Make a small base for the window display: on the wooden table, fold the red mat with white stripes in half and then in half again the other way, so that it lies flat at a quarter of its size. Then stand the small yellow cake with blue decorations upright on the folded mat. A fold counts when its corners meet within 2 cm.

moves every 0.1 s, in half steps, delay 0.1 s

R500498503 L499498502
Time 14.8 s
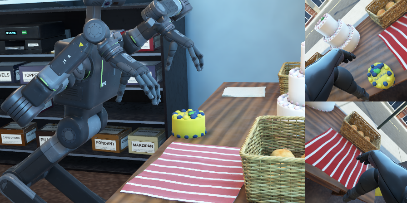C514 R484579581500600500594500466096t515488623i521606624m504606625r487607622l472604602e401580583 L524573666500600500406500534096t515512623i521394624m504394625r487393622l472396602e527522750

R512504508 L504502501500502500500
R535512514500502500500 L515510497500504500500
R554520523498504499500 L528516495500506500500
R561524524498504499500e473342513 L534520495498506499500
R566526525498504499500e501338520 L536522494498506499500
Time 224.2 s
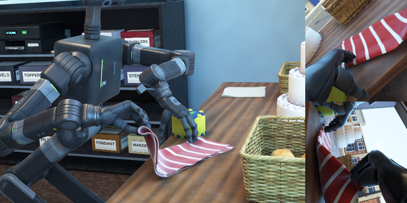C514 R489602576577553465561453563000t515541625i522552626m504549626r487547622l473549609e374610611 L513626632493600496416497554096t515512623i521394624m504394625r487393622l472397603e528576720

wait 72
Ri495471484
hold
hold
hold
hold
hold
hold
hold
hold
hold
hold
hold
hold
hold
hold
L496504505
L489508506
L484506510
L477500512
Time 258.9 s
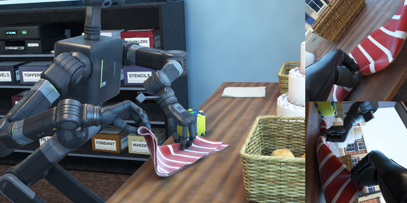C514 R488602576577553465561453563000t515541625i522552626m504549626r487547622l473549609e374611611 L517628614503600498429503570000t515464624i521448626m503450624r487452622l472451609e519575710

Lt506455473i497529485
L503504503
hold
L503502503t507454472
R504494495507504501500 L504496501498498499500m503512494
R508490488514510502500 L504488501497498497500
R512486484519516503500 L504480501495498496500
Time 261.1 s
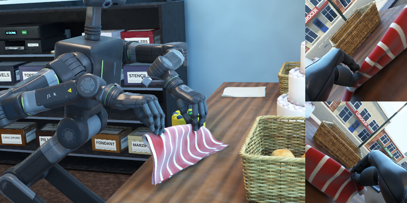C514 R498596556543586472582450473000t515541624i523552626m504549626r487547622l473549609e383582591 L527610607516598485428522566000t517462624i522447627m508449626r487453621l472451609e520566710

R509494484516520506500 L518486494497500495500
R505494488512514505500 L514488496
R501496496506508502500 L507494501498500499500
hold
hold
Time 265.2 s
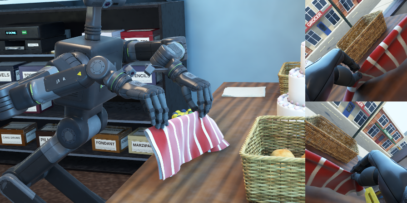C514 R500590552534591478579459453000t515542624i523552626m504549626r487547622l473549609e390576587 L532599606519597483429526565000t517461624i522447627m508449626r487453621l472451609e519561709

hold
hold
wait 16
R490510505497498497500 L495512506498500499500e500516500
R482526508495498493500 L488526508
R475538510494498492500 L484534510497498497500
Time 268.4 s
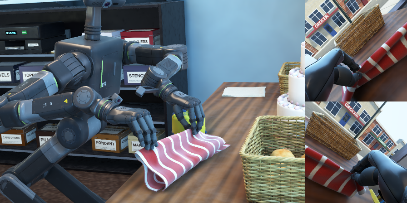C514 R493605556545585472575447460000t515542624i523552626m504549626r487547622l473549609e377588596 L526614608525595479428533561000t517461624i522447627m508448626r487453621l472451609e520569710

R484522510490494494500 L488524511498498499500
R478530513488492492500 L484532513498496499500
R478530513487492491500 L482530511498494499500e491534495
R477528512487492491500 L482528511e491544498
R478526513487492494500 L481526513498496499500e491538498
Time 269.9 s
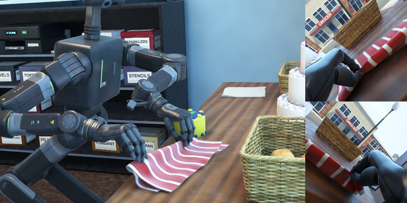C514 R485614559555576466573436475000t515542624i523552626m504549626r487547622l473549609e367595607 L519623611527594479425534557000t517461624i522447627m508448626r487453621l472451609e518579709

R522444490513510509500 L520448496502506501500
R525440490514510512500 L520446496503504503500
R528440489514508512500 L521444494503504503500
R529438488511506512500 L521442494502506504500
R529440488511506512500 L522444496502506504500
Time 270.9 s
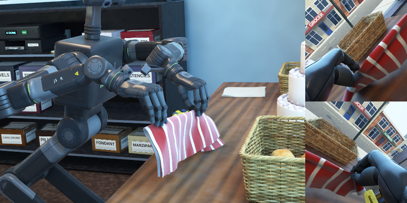C514 R501588553536591479580458456000t515542624i523552626m504549626r487547622l473549609e388575588 L530598607520596482428527564000t517461624i522447627m508448626r487453621l472451609e520562710

R555484482502492504500 L542476494502496501500
R560490483500490503500 L544486495500494500500
R558494482500490503500 L544492495498494499500
R551496483500490503500 L539494494498494499500
R540496487 L531494498
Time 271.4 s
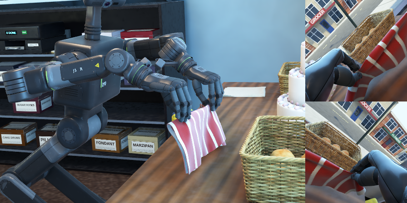C514 R517585548534593484585463462000t515542624i523552626m504549626r487547622l473549609e403563582 L541594605520597484425526561000t517461624i522447627m508448626r487453621l472451609e517557708

R521496494498496499500 L517494502500498500500
hold
hold
R496498499 L499496504
hold
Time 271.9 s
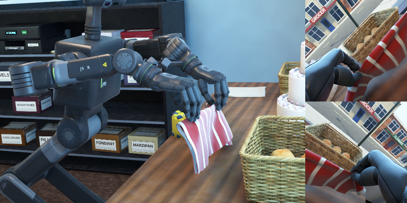C514 R521585547534593485586462465000t515542624i523552626m504549626r487547622l473549609e408559581 L545594604520597484424526560000t517461624i522447627m508448626r487453621l472451609e516558707

hold
hold
hold
hold
hold
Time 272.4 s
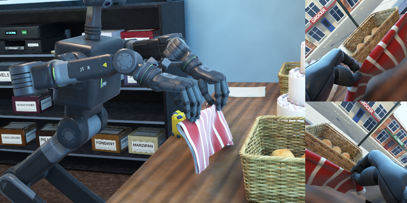C514 R521585547534593485586462465000t515542624i523552626m504549626r487547622l473549609e408559581 L545594604520597484424526560000t517461624i522447627m508448626r487453621l472451609e516558707

hold
hold
hold
hold
hold
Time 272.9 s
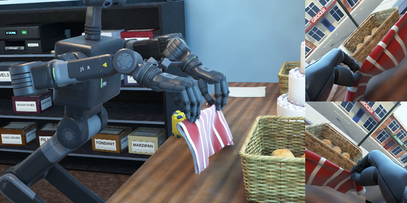C514 R521585547534593485586462465000t515542624i523552626m504549626r487547622l473549609e408559581 L545594604520597484424526560000t517461624i522447627m508448626r487453621l472451609e516558707

hold
hold
hold
hold
hold
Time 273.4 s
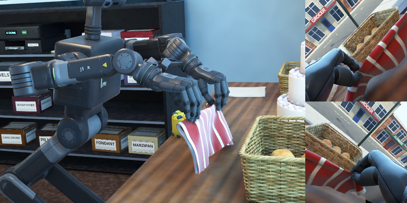C514 R521585547534593485586462465000t515542624i523552626m504549626r487547622l473549609e408559581 L545594604520597484424526560000t517461624i522447627m508448626r487453621l472451609e516558707

hold
hold
hold
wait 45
R492512501498500499500 L492504506498500499500
R487526502497500495500 L484514510497500497500
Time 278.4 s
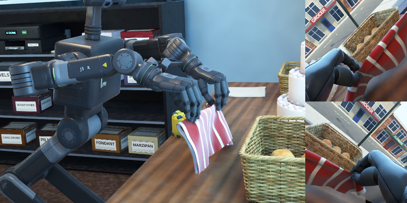C514 R521585547534593485586462465000t515542624i523552626m504549626r487547622l473549609e408559581 L545594604520597484424526560000t517461624i522447627m508448626r487453621l472451609e516558707

R482536503497500492500 L477518512497500497500
R478536504495500490500 L475518510497500497500
R476534506495502490500 L475516510497500497500
R479526506495500490500 L479514509
R486514507 L488506508
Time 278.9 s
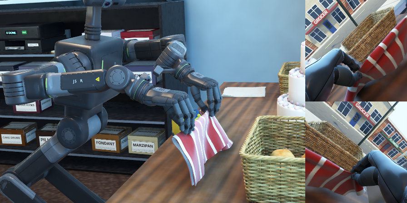C514 R517594548541589481582455466000t515542624i523552626m504549626r487547622l473549609e402565583 L539599605523596482425529559000t517461624i522447627m508448626r487453621l472451609e518559709

hold
hold
R497500500
hold
hold
hold
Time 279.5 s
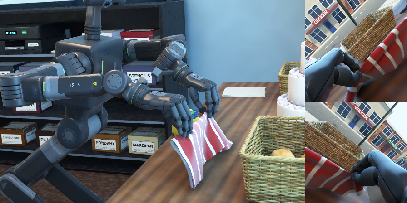C514 R516595548543589481582453466000t515542624i523552626m504549626r487547622l473549609e399567583 L538600606523596482425529559000t517461624i522447627m508448626r487453621l472451609e519560709

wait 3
R478512507495500493500 L485512508498498499500e498514496
R460526513492498488500 L471526512498498496500e500520497
R443536517490498484500 L461536514498498496500
R442538518489496482500 L460536513497496497500
R440542520489496482500 L460542516497496497500
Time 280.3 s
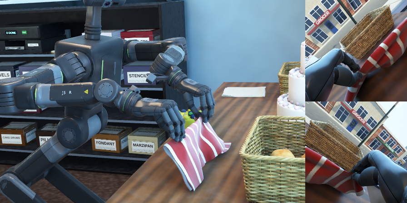C514 R511598549548585478579448469000t515542624i523552626m504549626r487547622l473549609e391573586 L534604607524595481425531558000t517461624i522447627m508448626r487453621l472451609e519563710

R442542521487494484500 L460542516497498495500e497536495
R444542523489494485500 L463540516498498496500e495546496
R446542520488494487500 L463538516498496499500e491540492
R446542520488494487500 L461536514e489530491
R447540518489494488500 L461534514500498500500e488536492
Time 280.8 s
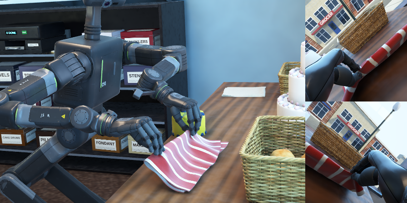C514 R496610554561574472571433479000t515542624i523552626m504549626r487547622l473549609e375586597 L523616610528594480424534555000t517461624i522447627m508448626r487453621l472451609e519571709

R453532518489496491500i495471484 L463530516500498500500e488542492
R456526517491496492500 L464524514500496500500e487534494
R460526516492496493500 L467522514
R465520512494496495500 L473516513
R479512509 L484510510
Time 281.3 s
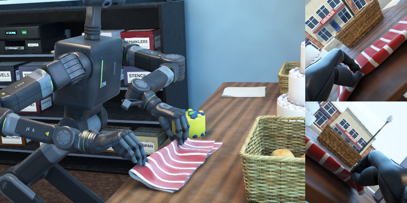C514 R484618558568566469566426488000t515542624i522552626m504549626r487547622l473549609e366589606 L514624613528594480423535553000t517461624i522447627m508448626r487453621l472451609e516579708

R490504505498500499500 L493502505
hold
hold
hold
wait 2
R502498501 L508500499498502499500
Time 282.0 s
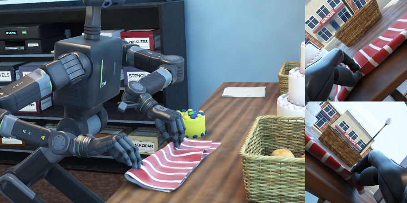C514 R482620559569565468565425489000t515542624i522552626m504549626r487547622l473549609e364589608 L511625614528594480423534553000t517461624i522447627m508448626r487453621l472451609e516580707

R503498503500504500500 L515500497497504495500
R504500501500506500500 L521502497497506495500e505508507
R502500501498506499500 L520502496497508495500t505456473e505516510
R502500501498504499500 L520502496497506495500e505518510
R502500501500504500500 L517502499495506496500e505516507
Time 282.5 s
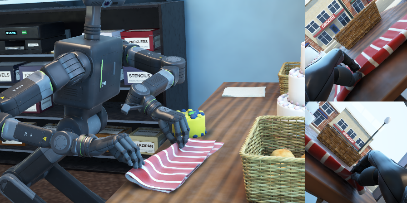C514 R482620559569564465564424487000t515542624i522552626m504549626r487547622l473549609e365593609 L515626612531592477427539556000t517461624i522446627m508448626r487453621l472451609e517582709

L513500500e503512505
hold
hold
hold
Lt504461477i497526487m497512493r500498501l499498500
L503498503t501483491i499508496m497499497r499487502l498491501
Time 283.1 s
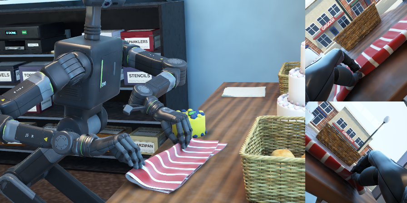C514 R483620559568564465564425486000t515542624i522552626m504549626r487547622l473549609e365596610 L516626611531591474428540557000t517461624i522446627m508448626r487453621l472451609e518584710

Lt498511500i499486500m498485500r499476502l498479501
Lt498523501i499480499m500480501r500477500l500475500
Lt497528502i499479498m500482500r502488499
Lt499517501i500488499m500488500r501492498l502491499
Lt499507500i500497499l502496499
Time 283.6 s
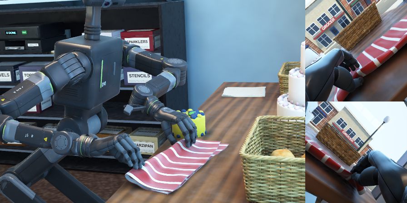C514 R483620559568564465564425486000t515542624i522552626m504549626r487547622l473549609e365596610 L517626612532591475428541557034t515477624i521427626m504430625r487428623l471425610e518584710

Lt500505500
Li500501500l500499500
R500498503 Lt500505501
Lt499506501
L499498502
hold
L497498503
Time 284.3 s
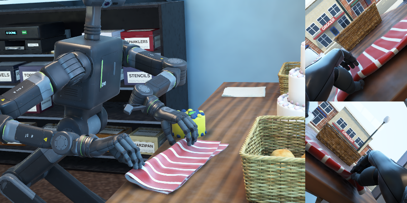C514 R483620559568564465564425486000t515542624i522552626m504549626r487547622l473549609e365596610 L517626612532591475428540557043t515482624i521424625m504423625r487423621l472421609e518584710

L497498503
L500498503t500505501
L500496503
hold
L493492505500498500500t500503500
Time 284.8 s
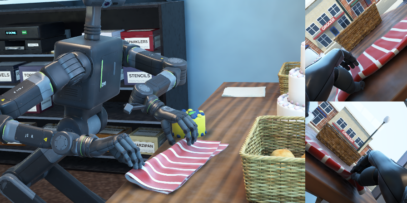C514 R483620559568564465564425486000t515542624i522552626m504549626r487547622l473549609e365596610 L517625612531591475428540557046t515485625i521424625m504423625r487423621l472421609e518583710

L482484508502496501500t500501500
L470474514505496504500t500499500
L467468517503496505500t500497499
L466466521502492504500t500497499
L471466528502488501500t500498500
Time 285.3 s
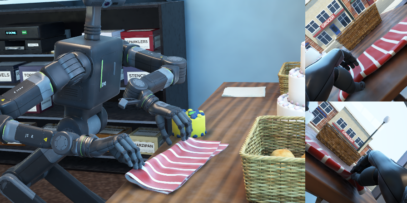C514 R483620559568564465564425486000t515542624i522552626m504549626r487547622l473549609e365596610 L512621614530593477426537555046t515485625i521424625m504423625r487423621l472421609e518581709

L478464534500484497500t500499500
L487464539497482492500e497470492
L493468539494482489500e497466492
L497476531495484490500
L499486520
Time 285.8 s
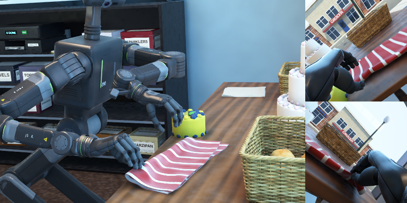C514 R483620559568564465564425486000t515542624i522552626m504549626r487547622l473549609e365596610 L507612623536591480420542544044t515483624i521424625m504423625r487423621l472421609e517575708

L501494508500496497500
hold
L502498501500500500500
hold
hold
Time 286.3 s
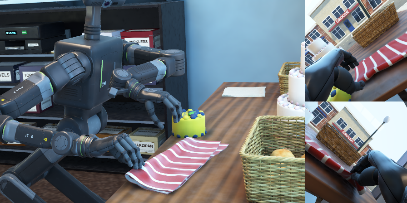C514 R483620559568564465564425486000t515542624i522552626m504549626r487547622l473549609e365596610 L507611625540590480420544540044t515483624i521424625m504423625r487423621l472421609e517574707

hold
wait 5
L509506502502498507500t500499500m500501500r500501500l500501500
L518516500507496514500t500495500i500504500m500505500r500505500l500505500
L531526501509494521500m500505500e506502505
L537532500510492525500t500495500i500504500m500505500r500505500l500505500e508494507
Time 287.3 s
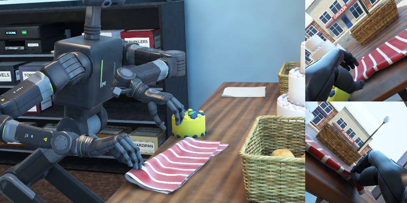C514 R483620559568564465564425486000t515542624i522552626m504549626r487547622l473549609e365596610 L509613625534593484416537540039t515480624i521426625m504427625r487426621l472424609e517575708

L540532500512490526500t500499500i501500500m500501500
L536532502510492525500t500491498i500505499m500503499
L527532502507494517500t500499500i500502500m500501500
L517532502503498508500t500495499i500502500m500502500
L507528501502500504500t501486497i500506499m500505499
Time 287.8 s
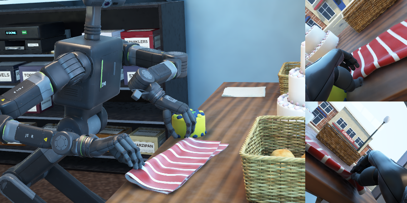C514 R483620559568564465564425486000t515542624i522552626m504549626r487547622l473549609e365596610 L517623625516599494408517536028t515474624i521431625m504431625r487430621l472428609e519576710

L506524502t500499500i500500501m500501500
L503520503t499506502m500498501
L500518503i500497501m500497501
Lt500505501
hold
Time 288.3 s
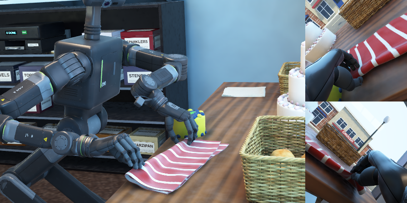C514 R483620559568564465564425486000t515542624i522552626m504549626r487547622l473549609e365596610 L518628625515599494408516536026t515472624i521431626m504431626r487430621l472428609e519579710

Lt500505501
Lt500506501
Lt500501501i500504500m500504500r500502500l500503500
L502506501498500496500t500498501i500506500m500506500r500505500l500505500
L502506501497500492500i500506500m500506500l501505500
L503506503496500489500t501496500i500507499m500506499r500505500l501506500
L504508501496500489500t501495500i500507500m500506500r500505500l500505500
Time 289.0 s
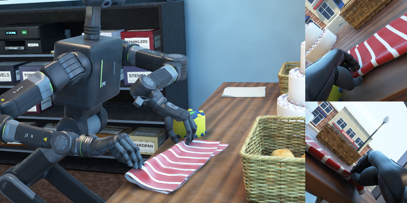C514 R482620559568564465564425486000t515542624i522552626m504549626r487547622l473549609e365596610 L518628625516598493408517536021t514471624i521435626m504435626r487433621l472431609e519579710

L506508500496500489500t501495500m500505500r500505500l500505500
L507506501495498488500t500496500i500505500m500505500r500505500l500505500
L507506501495498488500t500496500i500507500m500506500r500505500l500506500
L506506502496500489500t500495500i500507500m500506500r500505500l500506500
L506506502496500489500t500496500i500508498m500506499r500505500l500506500e494514498
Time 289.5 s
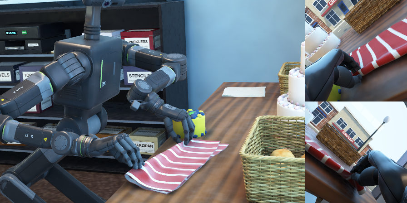C514 R482620559568564465564425486000t515542624i522552626m504549626r487547622l473549609e365596610 L518628625525596489410527535007t515466624i521443626m504444626r487441621l472440609e519579710

L506506502496500489500t500495500i500508498m500506500r500505500l500506500
L506506502496500489500t500498499i499504498m500502499r500506500l500506500e493522496
L506508502496500489500t502480493i498513495m501506497r500507500
L506508502498498493500t505463482i497523490m501511494
Lt507454472i496530484m501515492
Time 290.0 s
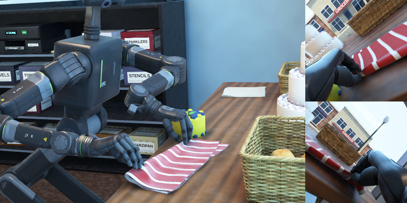C514 R482620559568564465564425486000t515542624i522552626m504549626r487547622l473549609e365596610 L519628624535593485414538534000t514463625i521448626m504448626r487450622l472450610e518582710

hold
hold
L507498501e497506500
L508488499500502497500
L510482501
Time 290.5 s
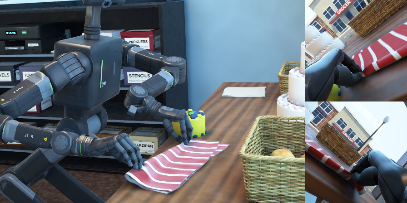C514 R483620559568564465564425486000t515542624i522552626m504549626r487547622l473549609e365596610 L520628624536592486414539533000t515462625i522449626m505450626r487453622l472451609e518583710

L507478501
L507478501498502499500t507455472
L504478501
L504486501
hold
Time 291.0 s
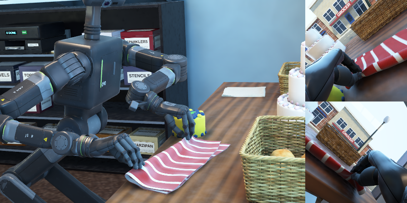C514 R483620559568564465564425486000t515542624i522552626m504549626r487547622l473549609e365596610 L522623624537591484415541535000t515462624i522450626m505449626r487453622l472451609e519580710

hold
hold
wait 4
R506492502500502500500 L504486501498500496500
R511488502500504503500 L507472501497502492500
R516486503 L511466499495504490500
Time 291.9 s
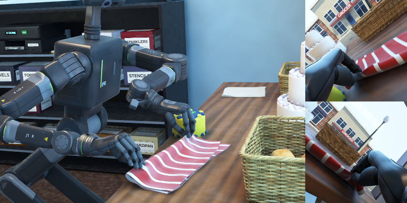C514 R483620559568564464564425486000t515542624i522552626m504549626r487547622l473549609e365597610 L522621623538591484416542534000t515462624i522450626m505449626r487453622l472451609e519579710

R516488503500504503500 L517470496497504492500
R517490502502504501500 L524476494497504492500
R517494499502504501500 L526484494495504490500
R516496500 L528490492495504490500
R513496500502502501500 L525492492497504492500
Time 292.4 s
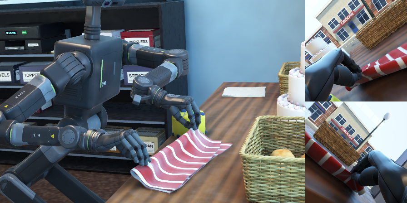C514 R488618558565566463565426482000t515542624i522552626m504549626r487547622l473549609e369603610 L528615621546586479421551536000t515462624i522450626m505450626r487453622l472451609e521575712

R507496501502502501500 L515494495
hold
R500498503
hold
R503494500 L500496503
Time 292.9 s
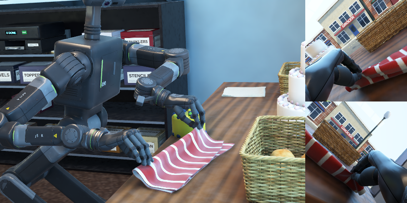C514 R489618558564567463566427481000t515542624i522552626m504549626r487547622l473549609e370605610 L531614620548585477423553536000t515462624i522450626m505450626r487453622l472451609e522574712

R511476496503502505500 L507482501502500504500e500498497
R519456493509504511500 L513466498503500505500e503490503
R525442492514506515500 L517456499503502508500
R528436489515508516500 L518450497503502508500
R532436488515506516500 L518450497503502508500
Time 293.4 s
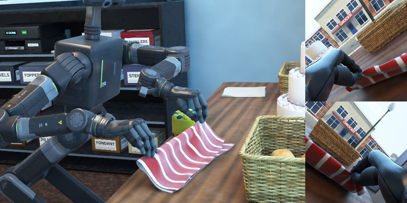C514 R493609556557575466570434474000t515542624i522552626m504549626r487547622l473549609e374601604 L533607619544587479421548538000t515462624i522450626m505449626r487453622l472451609e523572713

R535436488515504516500 L520450496503502508500e500462500
R539440486514504517500 L522454496503500508500e497454497
R543444484514502517500 L522456496503500508500
R547450482514500517500 L524458497503500508500
R550454482511498515500 L528464495503500508500e493470496
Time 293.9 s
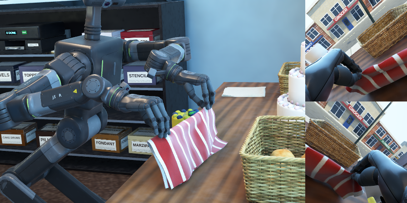C514 R503595552544587476578450463000t515542624i522552626m504549626r487547622l473549609e386584590 L539596617536591482418541540000t515462624i522450626m505449626r487453622l472451609e523562714

R554468480506496511500 L532474493e491466498
R555482482503494508500 L533482492
R550492482502494504500 L532490493500500500500
R541492486500494503500 L528492495
R522492493 L514494499
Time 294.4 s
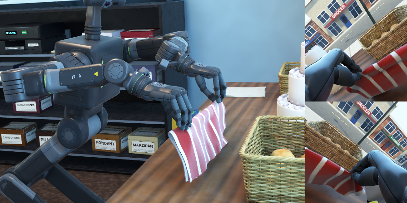C514 R517590547537591483584459464000t515542624i522552626m504549626r487547622l473549609e401563583 L547591615533593484417537541000t515462624i522450626m505449626r487453622l472451609e522557713

R506494500
L497496503
hold
hold
hold
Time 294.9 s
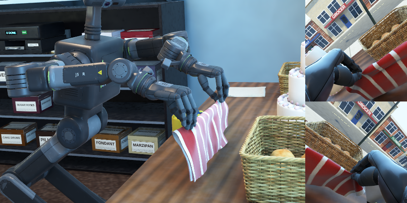C514 R518590546537591483585459465000t515542624i522552626m503549626r487547622l473549609e404560582 L549591615534593483417538541000t515462624i522449626m505449626r487453622l472451609e522557713

hold
hold
hold
hold
hold
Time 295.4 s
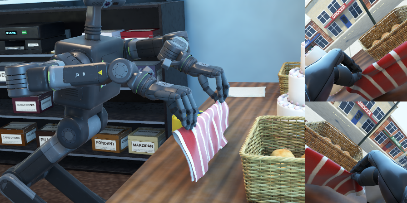C514 R518590546537591483585459465000t515542624i522552626m503549626r487547622l473549609e404560582 L549591615534593483417538541000t515462624i522449626m505449626r487453622l472451609e522557713

hold
hold
hold
hold
hold
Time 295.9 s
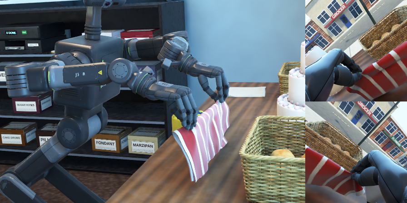C514 R518590546537591483585459465000t515542624i522552626m504549626r487547622l473549609e404560582 L549591615534593483417538541000t515462624i522449626m505449626r487453622l472451609e522557713

hold
hold
hold
hold
hold
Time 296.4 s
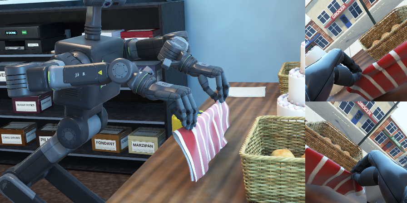C514 R518590546537591483585459465000t515542624i522552626m503549626r487547622l473549609e404560582 L549591615534593483417538541000t515462624i522449626m505449626r487453622l472451609e522557713

hold
hold
hold
hold
hold
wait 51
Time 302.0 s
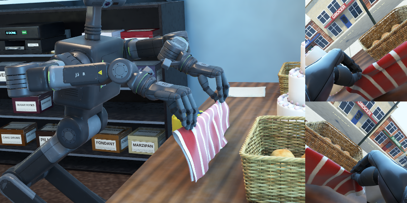C514 R518590546537591483585459465000t515542624i522552626m504549626r488547622l473549609e404560582 L549591615534593483417538541000t515462624i522449626m505449626r487453622l472451609e522557713

hold
hold
hold
hold
hold
hold
